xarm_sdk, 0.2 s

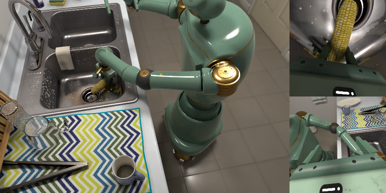R 450 -129 464, -8 85 -52, 99 10 2, 110. L 589 -101 42, 10 -1 -99, 60 -80 7, 45. Camera 504 691 976, -10 -57 -82, -98 18 0
right.set_servo_cartesian([449.9, -129.1, 464.5, 177.5, -58.7, 98.1])
right.set_gripper_position(850)
left.set_servo_cartesian([588.5, -101.1, 41.7, 176.2, -4.4, 37.3])
left.set_gripper_position(347)

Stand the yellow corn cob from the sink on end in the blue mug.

right.set_servo_cartesian([449.8, -128.9, 464.5, 177.4, -58.7, 98.2])
left.set_servo_cartesian([587.0, -98.4, 85.7, 175.9, -4.5, 37.5])
left.set_gripper_position(271)
